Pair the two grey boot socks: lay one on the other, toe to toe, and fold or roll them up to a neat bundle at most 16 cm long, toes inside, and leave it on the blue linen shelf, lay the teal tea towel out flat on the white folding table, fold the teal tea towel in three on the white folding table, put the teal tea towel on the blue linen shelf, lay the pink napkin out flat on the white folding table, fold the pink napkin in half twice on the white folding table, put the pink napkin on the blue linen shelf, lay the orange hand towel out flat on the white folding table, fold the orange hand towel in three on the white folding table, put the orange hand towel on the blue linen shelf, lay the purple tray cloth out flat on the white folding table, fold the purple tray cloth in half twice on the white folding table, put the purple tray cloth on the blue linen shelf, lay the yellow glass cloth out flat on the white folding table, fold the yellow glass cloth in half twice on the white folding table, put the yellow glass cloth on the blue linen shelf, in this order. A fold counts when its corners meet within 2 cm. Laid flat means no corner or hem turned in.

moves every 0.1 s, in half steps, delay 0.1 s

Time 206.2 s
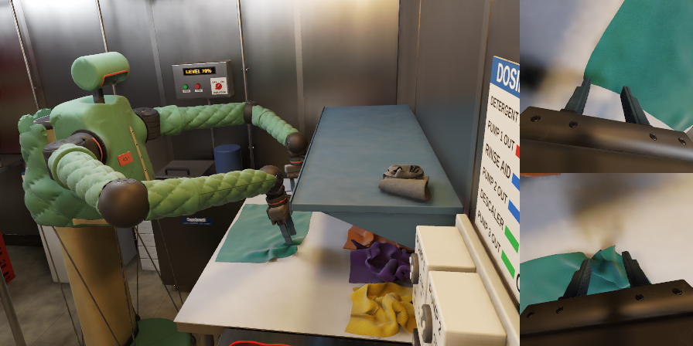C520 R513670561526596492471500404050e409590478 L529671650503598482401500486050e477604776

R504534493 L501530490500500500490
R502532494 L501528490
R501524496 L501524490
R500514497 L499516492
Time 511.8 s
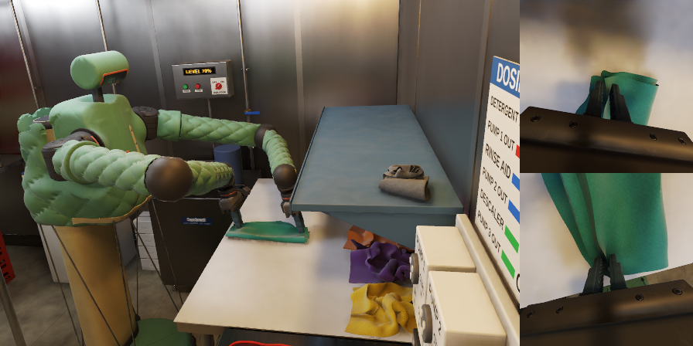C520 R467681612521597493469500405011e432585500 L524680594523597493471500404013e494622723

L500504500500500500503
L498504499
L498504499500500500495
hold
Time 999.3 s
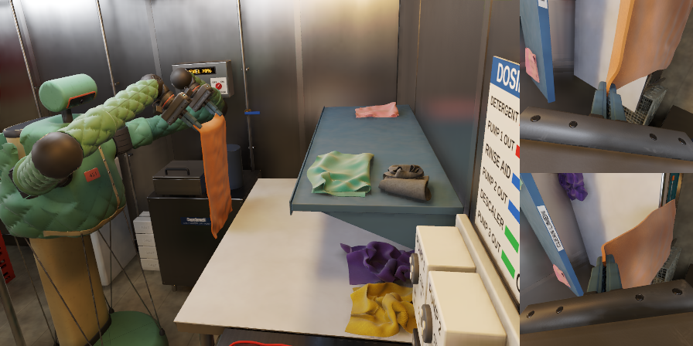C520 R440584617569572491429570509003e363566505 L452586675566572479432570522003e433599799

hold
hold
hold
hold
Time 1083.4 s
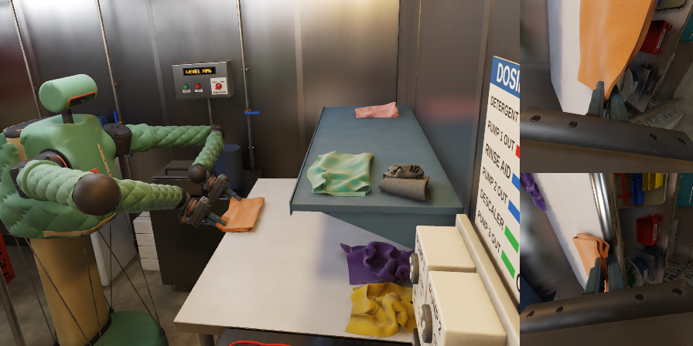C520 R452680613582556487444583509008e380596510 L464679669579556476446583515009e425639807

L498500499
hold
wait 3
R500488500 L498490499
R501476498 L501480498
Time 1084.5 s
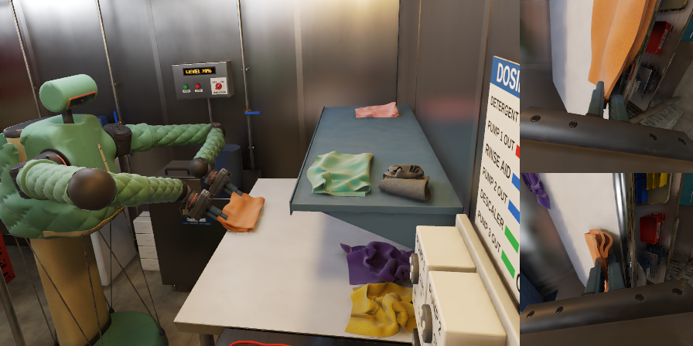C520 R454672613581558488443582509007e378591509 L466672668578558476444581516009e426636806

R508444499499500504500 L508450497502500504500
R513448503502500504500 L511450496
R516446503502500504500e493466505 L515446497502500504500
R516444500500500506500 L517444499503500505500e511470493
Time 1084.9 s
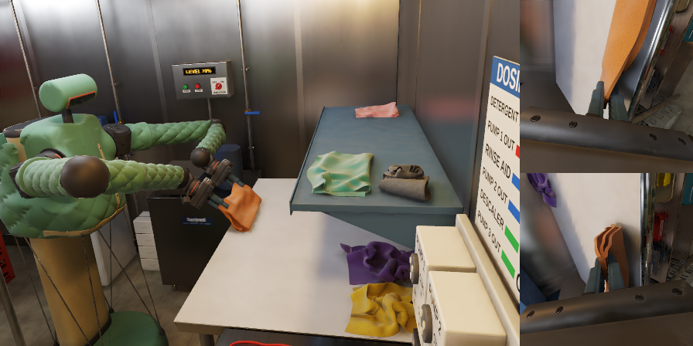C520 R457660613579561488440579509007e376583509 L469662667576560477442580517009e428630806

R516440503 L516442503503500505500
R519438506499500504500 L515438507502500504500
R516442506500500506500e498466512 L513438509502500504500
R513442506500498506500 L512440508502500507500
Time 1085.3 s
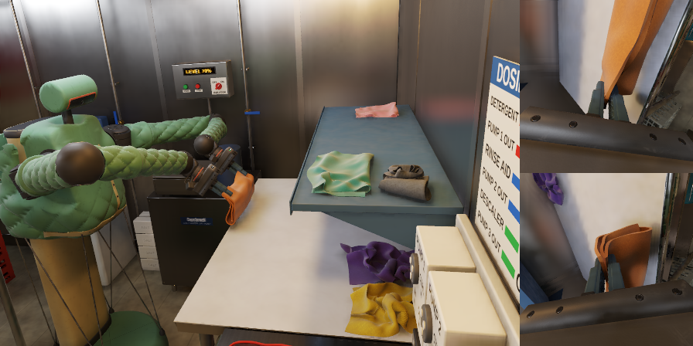C520 R461648614576563488437577509007e374574510 L473650669574564477439577519009e428624806

R509444508502500504500 L510440506
R506446508502500504500 L508444506502500504500
R505444510e500470513 L508442509502500504500e501472498
R505438507500500503500 L509438511502500504500
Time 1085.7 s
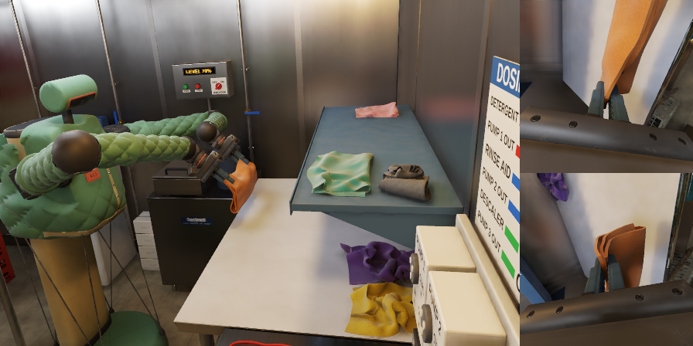C520 R464637616574566489434575509007e372567512 L476638670572566478437575519009e428618807

R508432509499500504500 L508432512502500504500
R508434512500500506500 L507434514502500504500
R507438514e501474517 L508436512502500504500
R505444512500500503500 L507444511502500504500
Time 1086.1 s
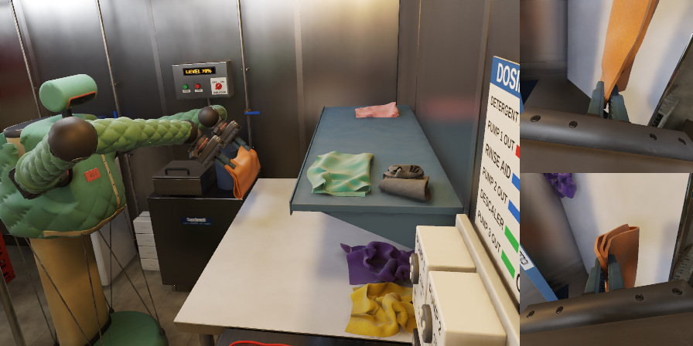C520 R466623619572568489432573510007e370559515 L478624674570568478435573520009e427612808

R504448511 L503450508
R501458508500500503500 L503458508
R500468506 L502466507502500501500
R502480504 L499478504502500504500
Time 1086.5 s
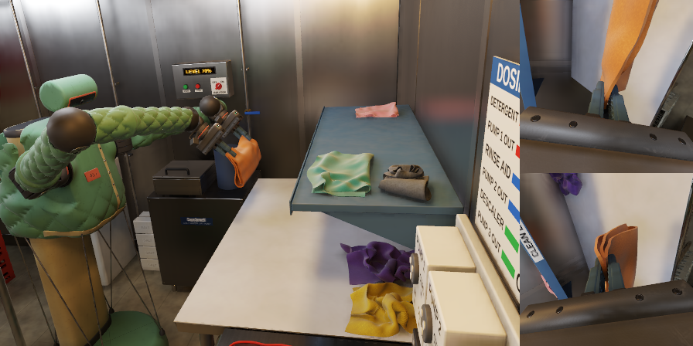C520 R467613621571569489431572510007e370553518 L480614676569569479434572520009e427608808

R500488503 L499488502
hold
hold
hold
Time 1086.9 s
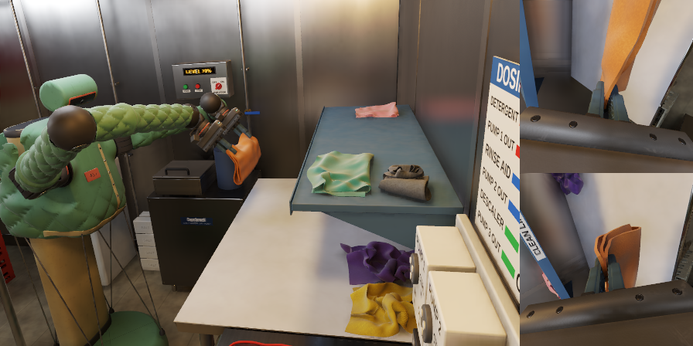C520 R468612622571569489431572510007e370552518 L480613676568570479433571520009e427607808

hold
R496492499e505500504 L496492499e503494497
R497486497e505492504 L496484499e503488497
R497476497e509486502 L496476499e504482495
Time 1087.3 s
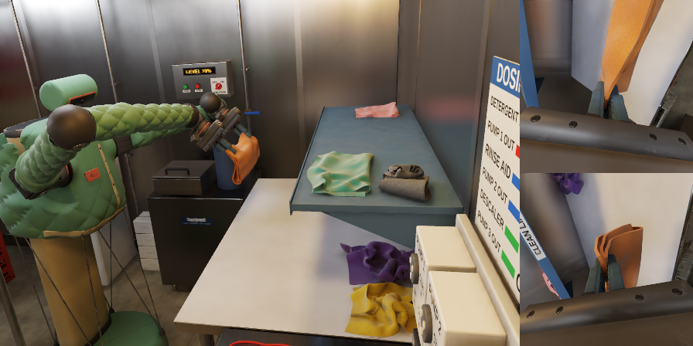C520 R468611622571569489431572510007e369552519 L480612677568570479433571520009e427606808

R496468499e510478501 L497470497e504476495
R496462499e509470502 L497462497e504468495
R496454499e507466504 L497452497e504464495
R497446497e506466502 L496446499e505462494
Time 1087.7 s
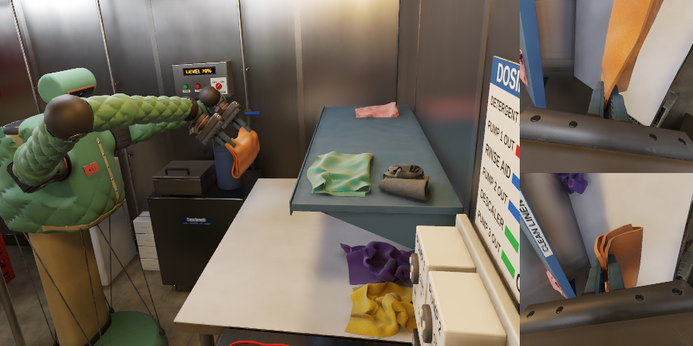C520 R468604622571569489431572510007e369545519 L480605676568570479433571520009e427600808

R497450497e507466501 L496450499e505464494
R496454499e509466502 L498454499e504462495
R497458500e510468503 L498458499e504464495
R498456499e509468502 L496456499e504466495
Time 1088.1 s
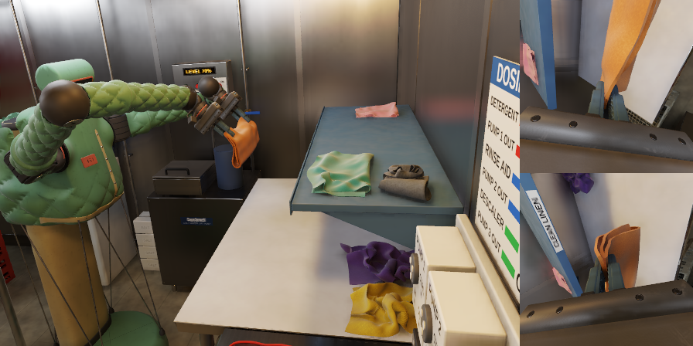C520 R468594622571569489431572510007e369536518 L480595676568570479433571520009e427590808

R496460499e509470502 L496458499e504466495
R496460499e509470502 L497460497e504468495
R496456499e509468502 L497456497e505466494
R496456499e509468502 L496456499e504464495
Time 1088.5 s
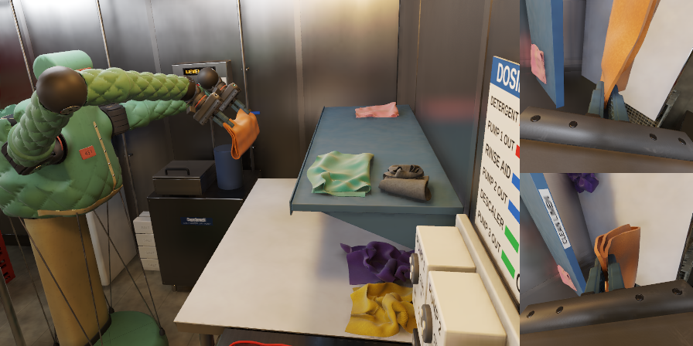C520 R468585622571569489431572510007e369528519 L480586676568570479433571520009e427582808

R496460499e509470502 L496458499e504466495
R497460497e509470502 L496460499e504468495
R497458497e509470502 L497458497e504466495
R497462497e512472502 L497462497e504468495
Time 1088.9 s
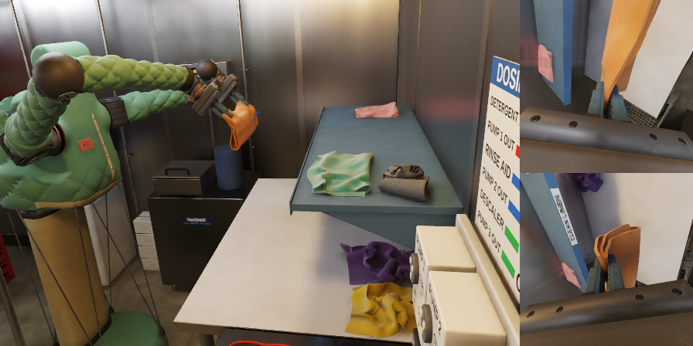C520 R468577622571569489431572510007e369519519 L480578677568570479433571520009e427574808

R496460499e512470502 L496460499e504468495
R496454499e510466503 L496454499e504462495
R496454499e510466503 L496454499e504462495
R496456499e510466503 L496456499e505464494
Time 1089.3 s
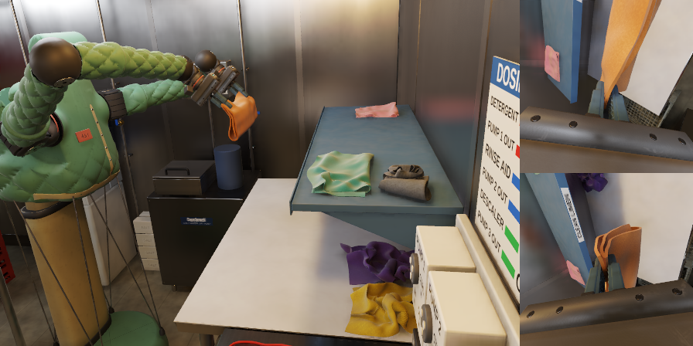C520 R468568622571569489431572510007e369510518 L480569677568570479433571520009e427565808

R496456499e510466503 L496456499e505462494
R496452499e509464502 L497452497e505460494
R497454497e509464502 L497452497e505460494
R497456497e510466503 L494454498e505462494
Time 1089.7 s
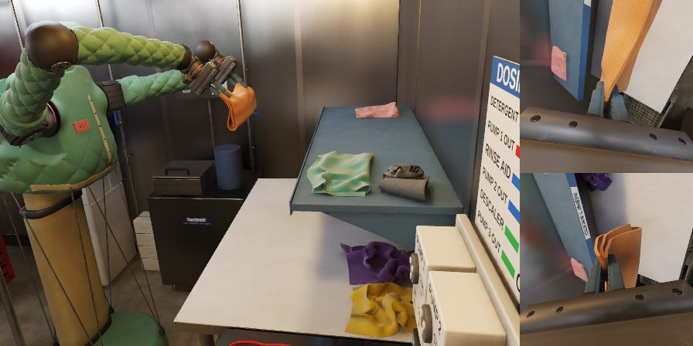C520 R468559622571569489431572510007e369501518 L480560677568570479433571520009e427556808

R497454497e510466503 L496452499e505462494
R496456499e510468503 L496456499e505464494
R496456499e510468503 L497458497e505464494
R496456499e510468503 L497456497e505464494
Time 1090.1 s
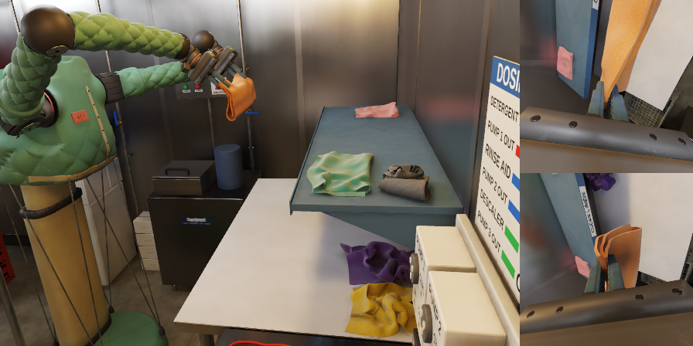C520 R468550622571569489431572510007e369492518 L480551677568570479433571520009e427546808

R496460499e510468503 L496458499e504466495
R496468499e513472503 L494468498e504470495
R496476499e513482503 L494476498e504478495
R497486497 L497486497
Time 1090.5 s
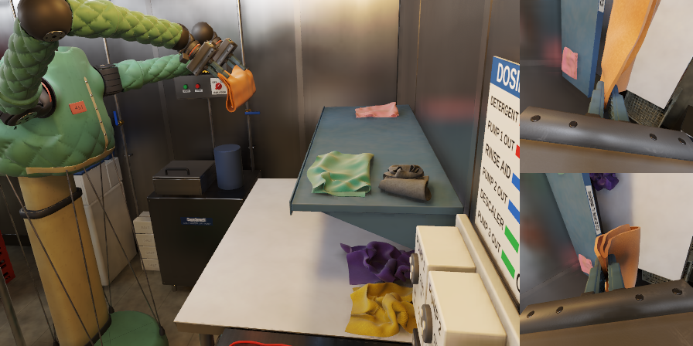C520 R468543622571569489431572510007e369484519 L480543677568570479433571520009e427538808

hold
hold
hold
hold
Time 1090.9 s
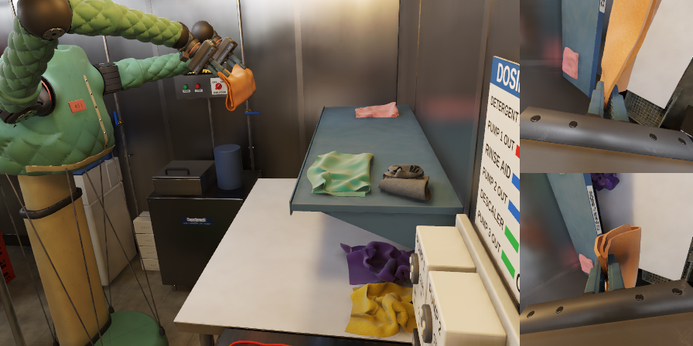C520 R468542622571569489431572510007e369482518 L480543676568570479433571520009e427537808

hold
hold
B502500500
L496496499 B505500500
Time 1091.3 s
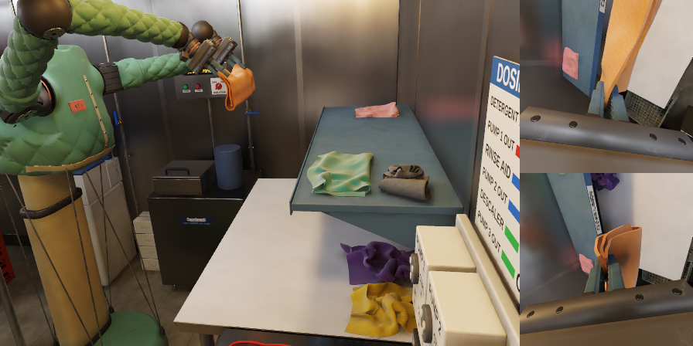C520 R468542622571569489431572510007e369482518 L480543677568570479433571520009e427537808

B508500500
B511500500
B514500500
B517500500
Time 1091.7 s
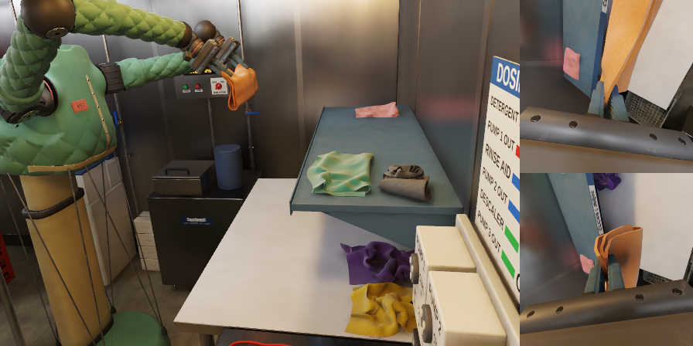C520 R472542621571569489431572510007e372482517 L484543675568570479433571520009e430537807

B520500500
B522500500
B524500500
B526500500
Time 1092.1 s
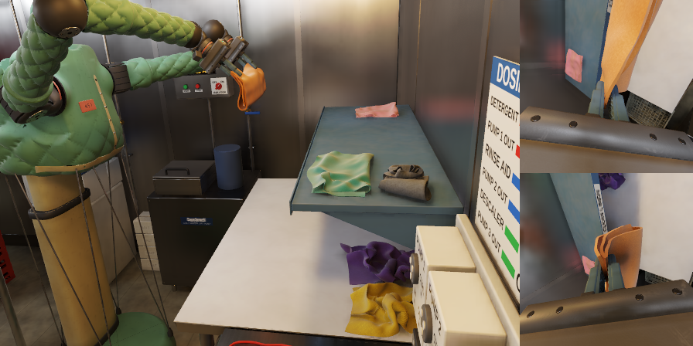C520 R480542618571569489431572510007e380482515 L492543673568570479433571520009e438537805

R496496499 B528500500
B529500500
B530500501
B531500501
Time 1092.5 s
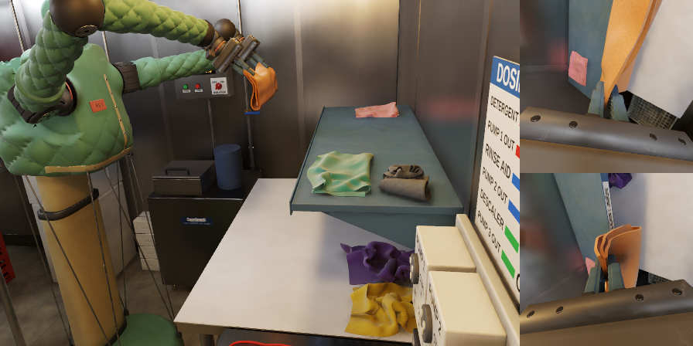C520 R492542614571569489431572510007e391482511 L504543669568570479433571520009e449537801

B532500500
B533500500
B532500500
B532500500
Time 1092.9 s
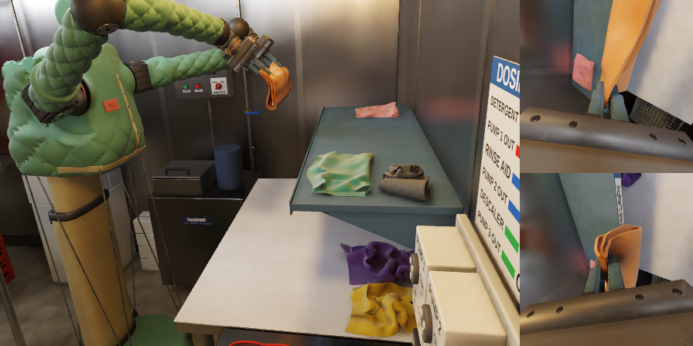C520 R505542610571569489431572510007e405482507 L517543665568570479433571520009e462537797

B532500500
B532500500
B529500500
B529500500
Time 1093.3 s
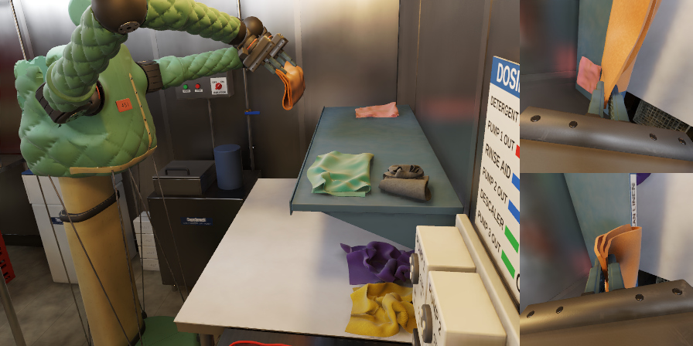C520 R518542606571569489431572510007e418482503 L530543661568570479433571520009e475536793

B527500501
B525500501
B523500500
B521500500
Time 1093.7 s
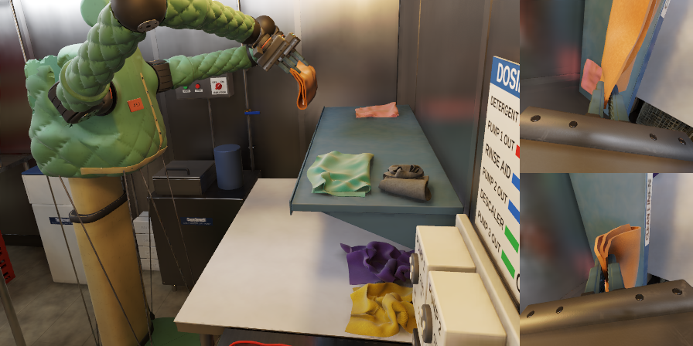C520 R529542603571569489431572509007e429482500 L541543658568570479433571520009e486536790

B518500500
B516500500
B514500500
B510500500
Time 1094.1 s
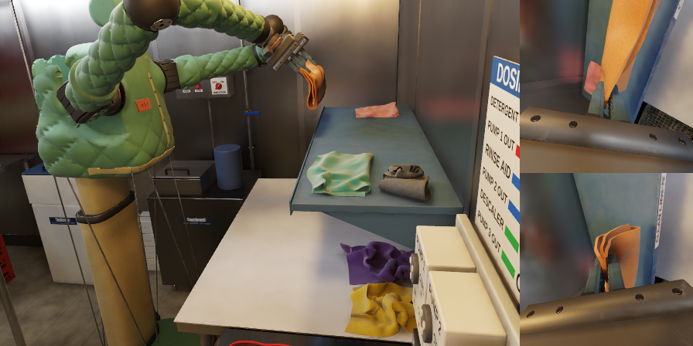C520 R536542601571569489431572509007e437482497 L548543655568570479433571520009e494536787

B507500500
B505500500
hold
hold
